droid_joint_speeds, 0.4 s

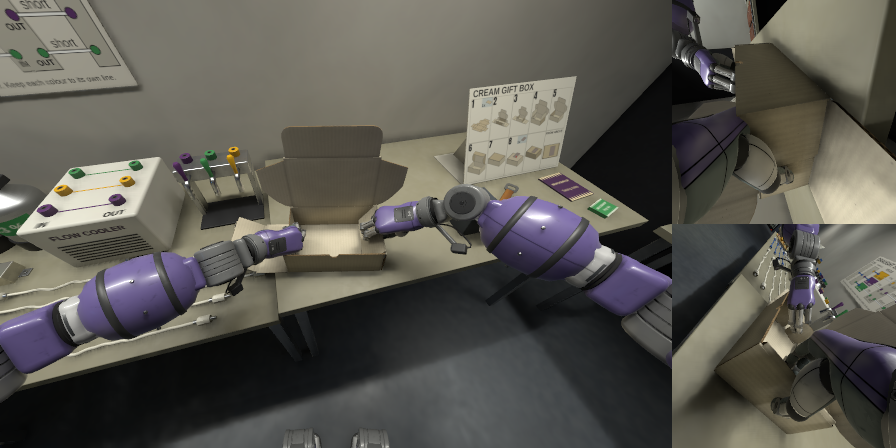R joints 68 49 -58 97 92 -46 -70, 511 -114 56, 35 15 -93, -2 99 15, 31, tips 15 33 124, 23 79 125, 6 77 126, -10 40 66. L joints 56 52 -64 108 10 -19 -24, 533 120 41, 85 5 -53, -5 100 1, 0, tips 13 -39 124, 24 -50 124, 7 -50 125, -10 -43 56. Torso joints 442. Base. Head 0 50. Camera 157 0 522, 65 0 -76, 0 -100 0

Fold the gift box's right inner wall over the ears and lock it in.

[-0.06, 0.02, 0.05, -0.03, 0.12, 0.02, -0.13, 1.00, 0.013, 0.102, -0.052, -0.003, -0.048, -0.010, -0.002, -0.054, -0.020, -0.001, 0.001, -0.007, 0.00, 0.00, 0.00, 0.00, 0.00, 0.00, 0.00, 1.00, 0.000, 0.000, 0.000, 0.000, 0.000, 0.000, 0.000, 0.000, 0.000, 0.000, 0.000, 0.000, 0.000, 0.000, 0.000, 0.000, 0.00, 0.00]
